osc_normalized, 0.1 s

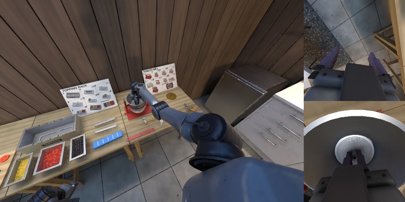R 505 -667 920, 0 0 -100, -82 -57 0, 20. L 568 59 937, 0 0 -100, 0 -100 0, 94. Base. Head -74 48. Camera 182 -76 1670, 19 -64 -74, -96 -28 0

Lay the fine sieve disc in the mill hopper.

[-0.002, -0.001, -0.012, 0.000, 0.000, 0.000, 1.00, 0.000, 0.000, 0.000, 0.000, 0.000, 0.000, -1.00, 0.000, 0.000, 0.000, 0.000, 0.000]
